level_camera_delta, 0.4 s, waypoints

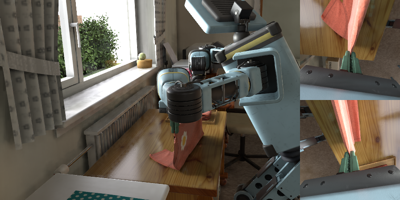R 232 416 1487, 1 100 0, -93 1 37, 3. L 80 415 1125, 0 100 0, 92 0 -39, 4. Base. Camera 586, -1 25 97, 100 5 0

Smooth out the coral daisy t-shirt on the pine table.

R503508499499500501497 L502508499501500501499 B500500500
